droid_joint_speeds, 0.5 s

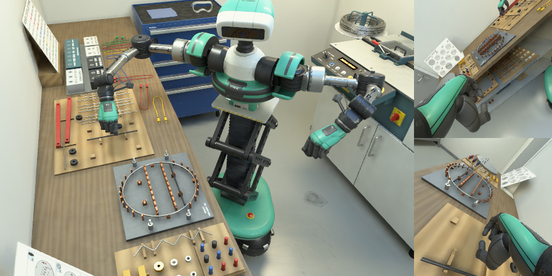R joints 85 84 -80 99 110 -55 -35, 499 -367 78, 2 3 -100, 74 67 4, 4, tips 18 33 106, 18 61 108, 7 44 74, -10 40 66, -22 39 60. L joints 89 107 -67 111 122 -75 -42, 371 420 195, 1 0 -100, -68 73 -1, 5, tips 18 -32 106, 18 -61 108, 6 -44 74, -10 -41 66, -22 -39 59. Torso joints 249. Base. Camera 1314 505 965, -69 -37 -63, -48 88 1

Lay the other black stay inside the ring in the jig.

[-0.05, -0.01, 0.00, -0.16, 0.12, -0.11, -0.37, 0.96, 0.000, 0.000, 0.000, 0.000, 0.000, 0.000, 0.000, 0.000, 0.000, 0.000, 0.000, 0.000, 0.000, 0.000, 0.000, 0.00, 0.00, 0.00, 0.00, 0.00, 0.00, 0.00, 0.94, 0.000, 0.000, 0.000, 0.000, 0.000, 0.000, 0.000, 0.000, 0.000, 0.000, 0.000, 0.000, 0.000, 0.000, 0.000, 0.000, 0.000, 0.000, 0.000]
